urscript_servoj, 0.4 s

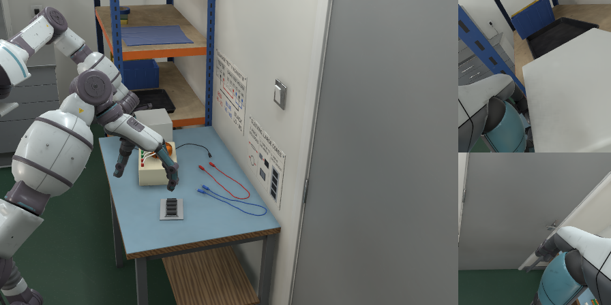R joints 78 32 -41 115 48 -113 53, 656 -111 1304, 0 0 -100, 100 0 0, 119, tips 21 -13 152, 30 130 154, 6 130 155. L joints 70 106 -111 95 53 -62 142, 149 907 852, 3 6 -100, 61 -79 -3, 0, tips 25 -43 135, 27 -69 136, 9 -56 79. Torso joints 556. Base. Camera 1094 -1122 1974, -19 86 -48, 97 24 4
servoj([1.3684, 0.5621, -0.7179, 2.0139, 0.8433, -1.9755, 0.9222]) # right
rq_move(0) # right
set_thumb([0.021, -0.013, 0.152]) # right
set_index([0.030, 0.130, 0.154]) # right
set_middle([0.006, 0.130, 0.155]) # right
servoj([1.2270, 1.8419, -1.9357, 1.6618, 0.9308, -1.0843, 2.4783]) # left
rq_move(255) # left
set_thumb([0.025, -0.043, 0.135]) # left
set_index([0.027, -0.069, 0.136]) # left
set_middle([0.009, -0.056, 0.079]) # left
set_torso([0.556])
set_base([0.000, 0.000, 0.0000])

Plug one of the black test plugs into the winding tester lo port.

servoj([1.3684, 0.5616, -0.7183, 2.0125, 0.8431, -1.9748, 0.9218]) # right
servoj([1.2243, 1.8713, -1.9676, 1.7068, 0.8053, -1.0063, 2.5893]) # left
set_thumb([0.026, -0.051, 0.131]) # left
set_index([0.028, -0.061, 0.132]) # left
set_middle([0.009, -0.056, 0.078]) # left
set_base([0.000, 0.000, 0.0004])
